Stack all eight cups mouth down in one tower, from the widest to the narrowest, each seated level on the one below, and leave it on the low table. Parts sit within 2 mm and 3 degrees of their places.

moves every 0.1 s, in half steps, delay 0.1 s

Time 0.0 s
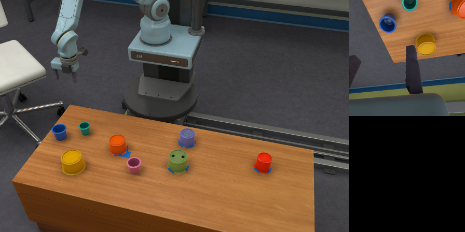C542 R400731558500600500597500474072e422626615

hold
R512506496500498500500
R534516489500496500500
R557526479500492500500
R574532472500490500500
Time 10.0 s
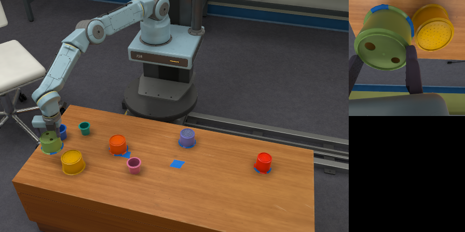C542 R387769514501600501600499500067e420686581

R565504469496500492500
R557504472496500492500
R544504480496500494500
R524504488498500495500
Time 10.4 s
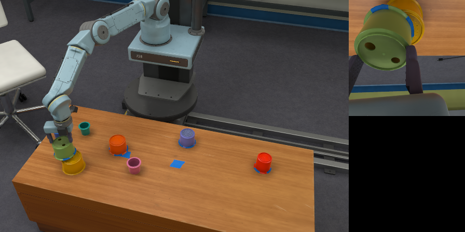C542 R401769507506600498600494501067e425685578

R516504491
R510504495
R508502496
R505504498502500505500
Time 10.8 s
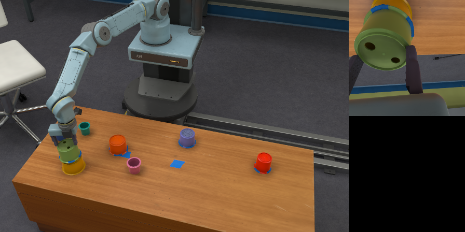C542 R405770505509600497600491501067e426686577

R505506498505500510500
R506506496504500512500
R503506497505500510500
R503504499
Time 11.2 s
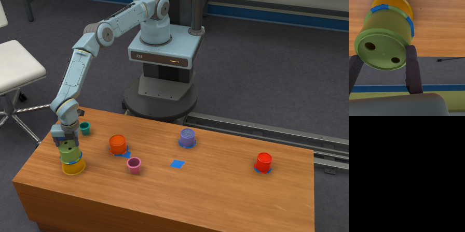C542 R407771504503600500600497501067e429686575

R503502499501500503500
R500500500
hold
hold
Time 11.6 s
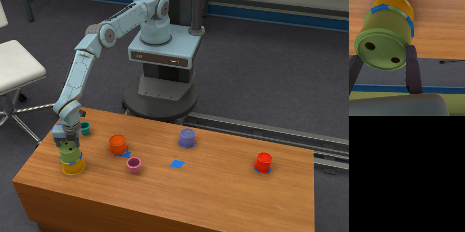C542 R407772504500600501600500501067e431687574

R500500500
R502502501
hold
hold
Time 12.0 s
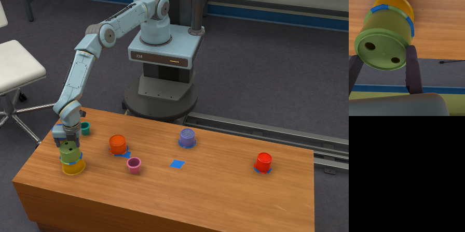C542 R407772504500600501600500501067e431687574

hold
R500500500500500500505
hold
hold
hold
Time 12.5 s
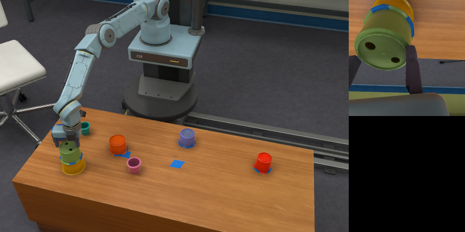C542 R407772504500600501600500501072e431686574

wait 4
R500498500
R503492499e494496504
R506472502
R510456508
R531464520500504500500
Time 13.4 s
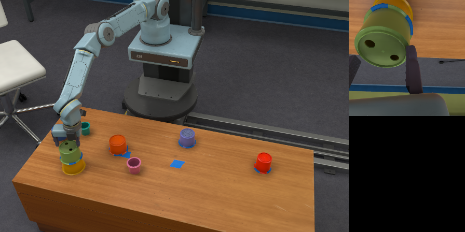C542 R408770504500600501600500501072e430684575

R553484535500506500500
R568494547500508500500
R578502555500514500500
R585512559500516500500
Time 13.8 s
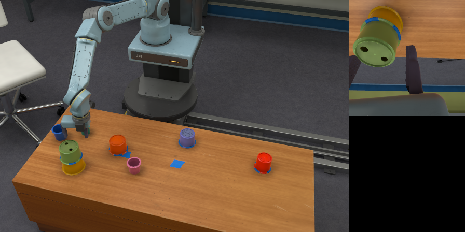C542 R418765511500600501600500497072e431668578

R587524560501516498500
R585534557499518497500
R580542553500518500500
R576546549500514500500
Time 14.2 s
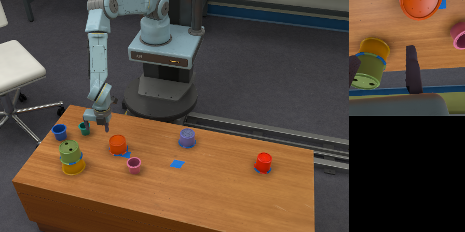C542 R436770524500600500599500483072e437657579

R561546542500510500500
R547542534500508500500
R536532524
R524522515500502500500
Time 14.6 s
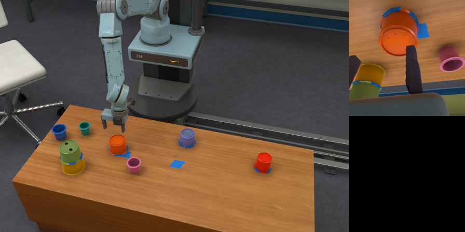C542 R450779534500600500597500475072e447657574

R512510509
hold
R500500500
hold
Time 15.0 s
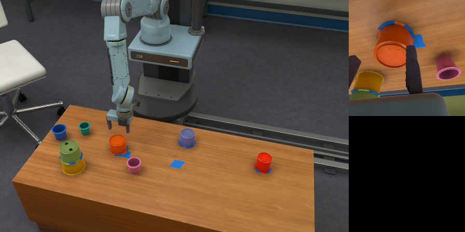C542 R453782536500600500596500474072e450657573

R500502496
R497506486
R493510478
R492512476503500499500
R494512476
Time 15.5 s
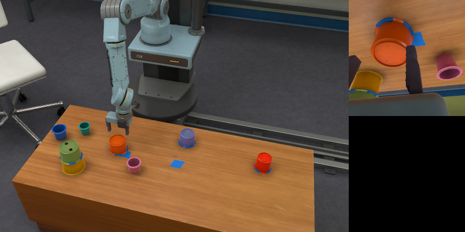C542 R453783533500600500597500474072e449660572

R494514476
R494516481
R498520489
R500518496
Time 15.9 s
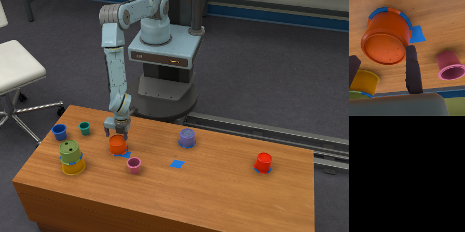C542 R451786528500600501597500474072e448665571

hold
R500502500
R500500500500500500488
hold
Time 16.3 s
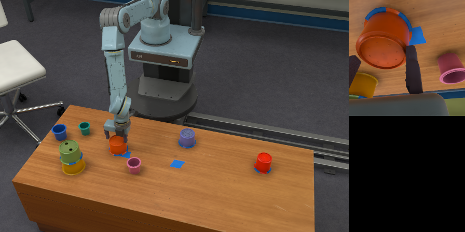C542 R451789528500600501596500474072e448668570

hold
hold
R500500500500500500496
hold
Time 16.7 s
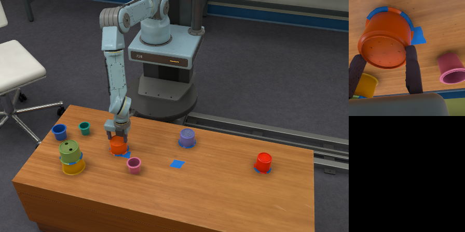C542 R451789528500600501597500474062e448668570

hold
hold
R500476500
R492452499
R463444501e467462526
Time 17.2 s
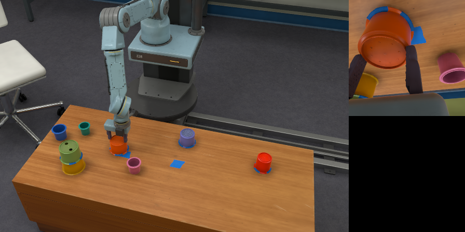C542 R451787528500600501597500474062e448666571

R431450502
R411452503
R408456502
R408458502
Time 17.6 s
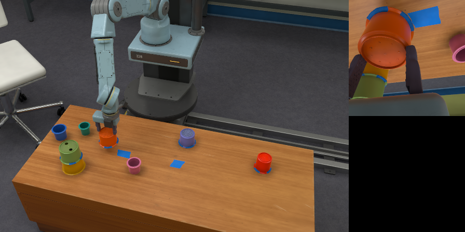C542 R438775528500600501596500474062e438659577

R406458501
R406458501
R408458502
R409458503499500502500
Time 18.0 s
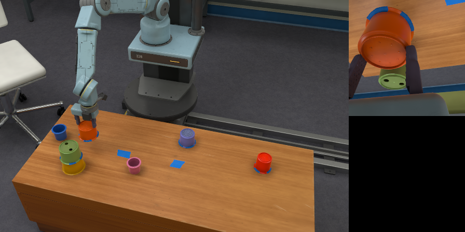C542 R418766528501600501597500474062e427657585

R414462502
R423466501
R436472500
R451478501
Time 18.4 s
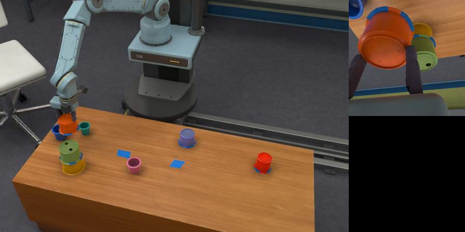C542 R399758529500600501597500474062e420657590

R465484502
R480492501
hold
hold
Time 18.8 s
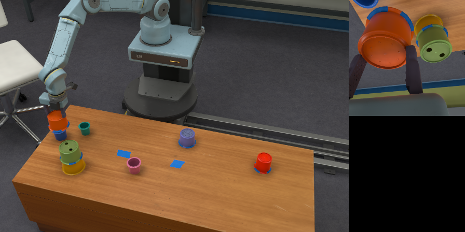C542 R391754529500600500597500474062e417658592

hold
R500500500
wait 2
R517500470497500497500
R534502438493500495500
R545504419493500495500
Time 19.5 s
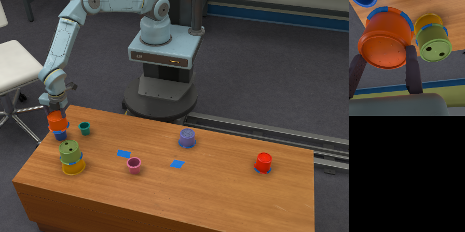C542 R392754526501600500596499474062e418659591

R547504415491500495500
R543504424491500495500
R532504443493500497500
R520504465494500498500
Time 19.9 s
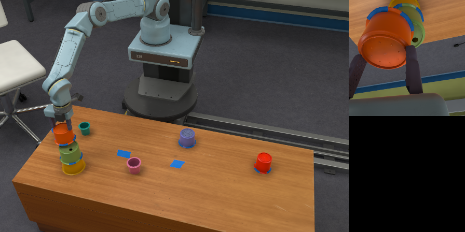C542 R402755509505600494596494474062e424669582

R511506481494500498500
R503502491
R502502494502500501500
R505506493507500503500
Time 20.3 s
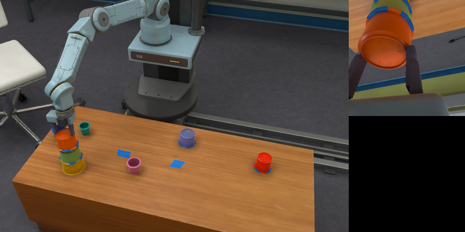C542 R405756504506599490596492474062e426672580

R505508493511500506500
R502506494512500507500
R502504494511500506500
hold
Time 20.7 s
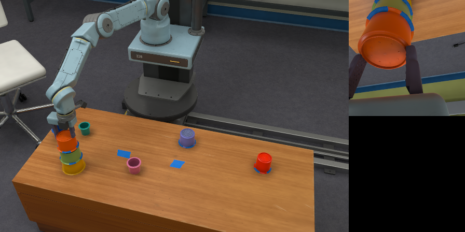C542 R406757502503600497596497474062e430677576

hold
hold
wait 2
R500502500
hold
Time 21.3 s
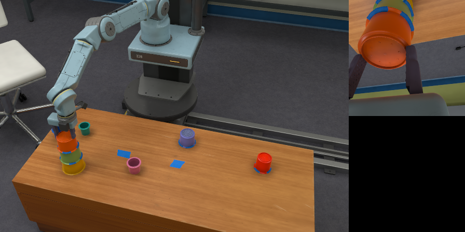C542 R406758502501600500597499474062e431679575

hold
hold
R500502500502500501510
hold
hold
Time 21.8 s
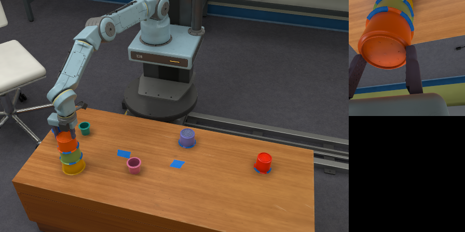C542 R406758502501600500596499474063e432680575

R500500500
hold
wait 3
R503498499
R506492500
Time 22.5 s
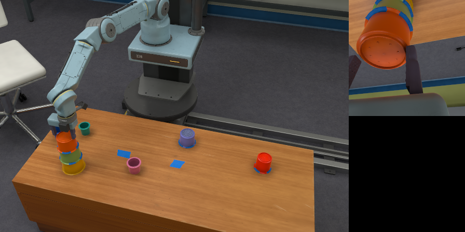C542 R406758502501600501597499474072e432680574

R508474501
R512460502498502499500
R538474512498512499500e499440515
R569500521497522497500
